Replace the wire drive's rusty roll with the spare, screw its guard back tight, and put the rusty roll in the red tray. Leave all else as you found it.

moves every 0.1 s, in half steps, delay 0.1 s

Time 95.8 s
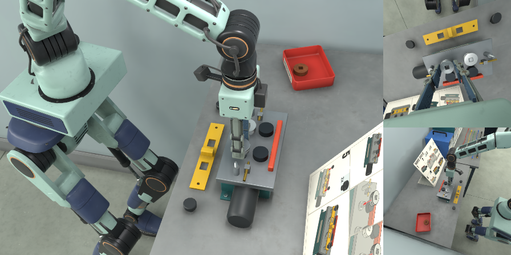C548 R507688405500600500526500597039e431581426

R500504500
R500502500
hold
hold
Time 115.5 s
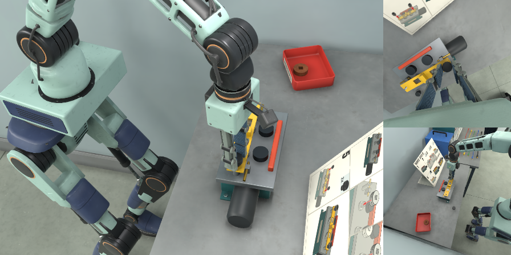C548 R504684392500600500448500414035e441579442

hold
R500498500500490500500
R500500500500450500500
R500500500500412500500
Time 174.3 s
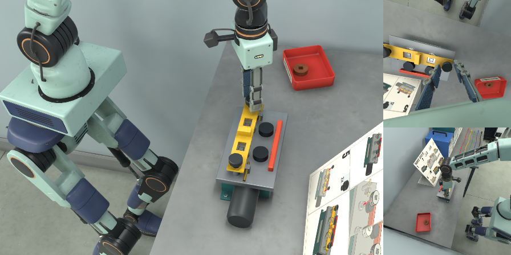C548 R516684435500600499456501590041e438576451

R500500500501394502500
R500500500500396500500
R500500500500394500500
R500500500500394500500
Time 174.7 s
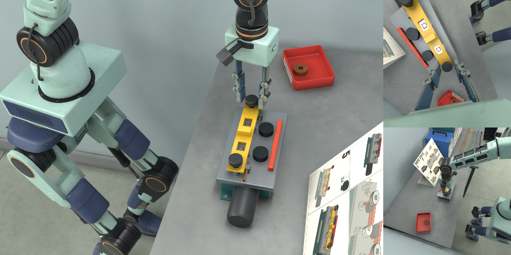C548 R515683435500600500404500529041e437576447

R500500500500396500500
R498500501500394500500
R500500500500394500500
R500500500500392500500
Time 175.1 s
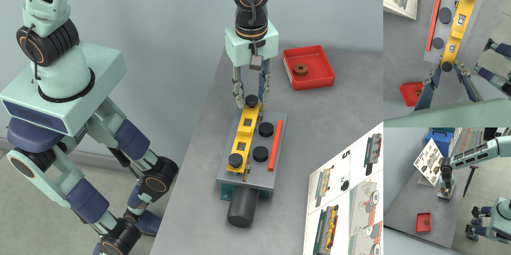C548 R515683435500600500413500450041e436577443

R500500500500396500500
R500500500500394500500
R500500500500398500500
R500500500500432500500
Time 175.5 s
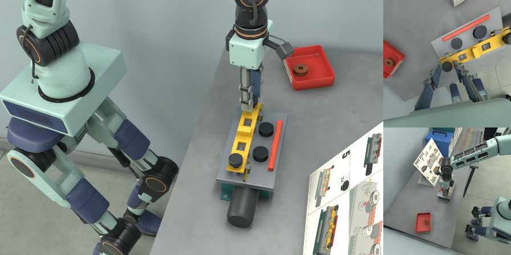C548 R516683435500600500475500403041e435578438

R500500500500472500500
hold
R500500500500502500460
hold
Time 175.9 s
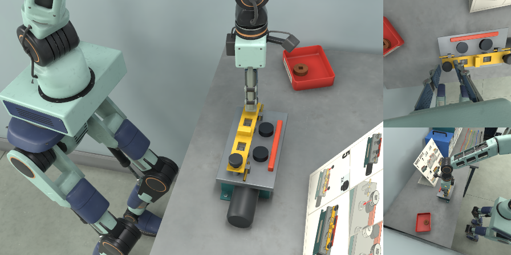C548 R515683434500600500487500401040e435578437

hold
hold
hold
hold
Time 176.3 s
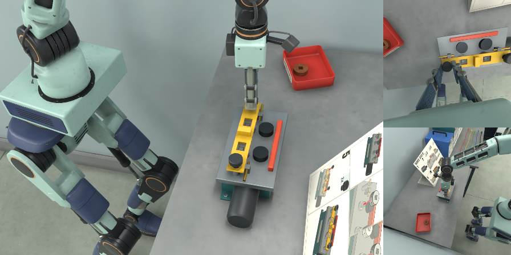C548 R515683434500600500486500401029e435578437

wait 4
R501502502
hold
hold
R501502502500544500500
R501504502500590500500
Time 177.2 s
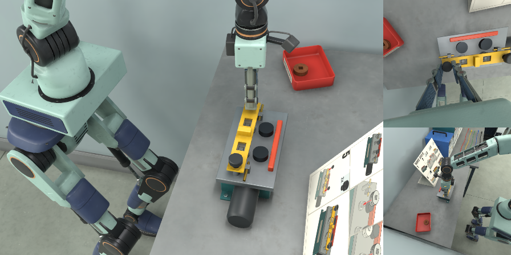C548 R515683434500600500473500404028e435578438

R501502502502604499500
R500502500502604499500
R500502500500606500500
R500502500500606500500
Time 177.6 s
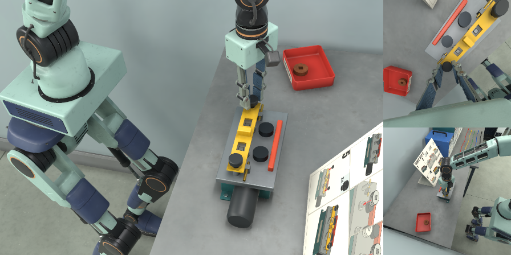C548 R516683434500600500412500452028e436577443

R500502500502606499500
R500502500499608498500
R500502500499606498500
R498502501499606498500
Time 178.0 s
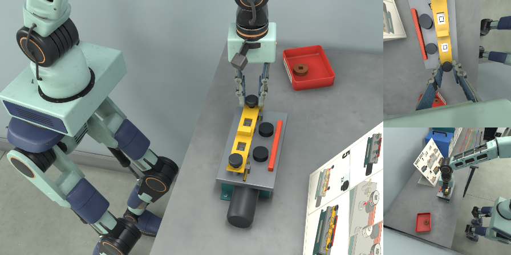C548 R516683435500600500405500531028e437576447

R498502501499604498500
R498502501499606498500
R498502501499606498500
R498502501499606498500
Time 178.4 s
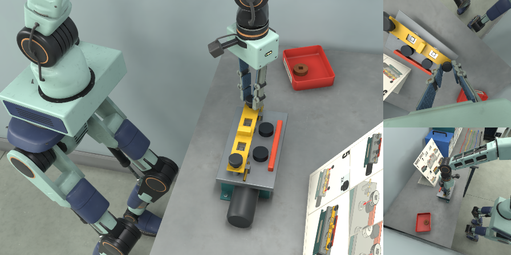C548 R516684435499600500456500590028e438576451

R498502501499608498500
R498502501499608498500
R498502501500604500500
R498502501500604500500
